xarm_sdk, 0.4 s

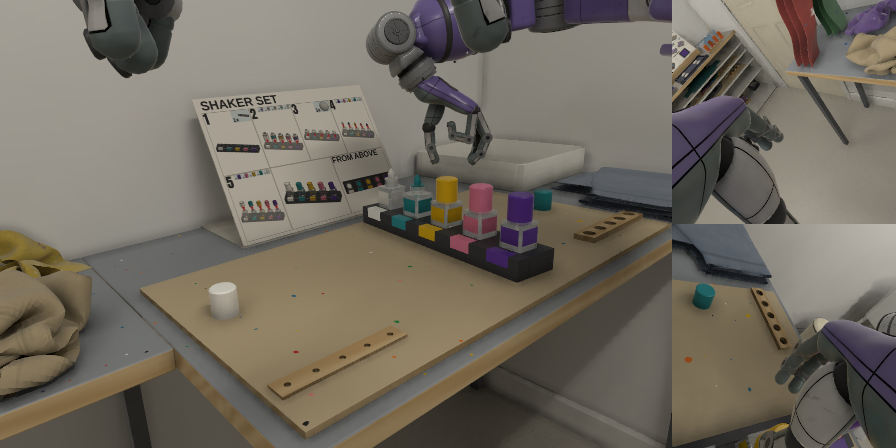R 371 -387 155, 0 0 -100, -100 -4 0, 47, tips 15 16 124, 24 78 125, 6 78 125, -10 41 63. L 431 330 331, 0 0 -100, -94 -34 0, 96, tips 15 12 123, 21 -106 124, 4 -106 125, -13 -107 122. Base. Camera 388 512 318, 20 -93 -30, -98 -20 -5
right.set_servo_cartesian([370.9, -387.5, 155.2, -179.8, 0.1, -87.6])
right.set_gripper_position(414)
right.move_thumb(14.9, 16.0, 124.0)
right.move_index(23.7, 77.8, 125.0)
right.move_middle(5.8, 77.7, 125.2)
right.move_ring(-9.8, 41.3, 63.1)
left.set_servo_cartesian([430.6, 329.7, 331.0, -179.8, 0.2, -70.4])
left.set_gripper_position(850)
left.move_thumb(15.0, 12.0, 123.1)
left.move_index(21.1, -105.7, 124.2)
left.move_middle(4.0, -106.2, 125.3)
left.move_ring(-12.5, -106.9, 121.5)
base.move(0.0, 0.0, 0.0)

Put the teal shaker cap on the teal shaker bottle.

right.set_servo_cartesian([338.9, -450.1, 139.9, -180.0, -0.2, -69.7])
right.set_gripper_position(412)
right.move_thumb(14.8, 15.9, 124.0)
right.move_index(23.7, 78.0, 125.0)
right.move_middle(5.8, 77.0, 125.1)
right.move_ring(-9.8, 40.3, 66.1)
left.set_servo_cartesian([430.5, 329.5, 331.3, -179.8, 0.3, -70.4])
base.move(-0.1, -0.1, 0.0)
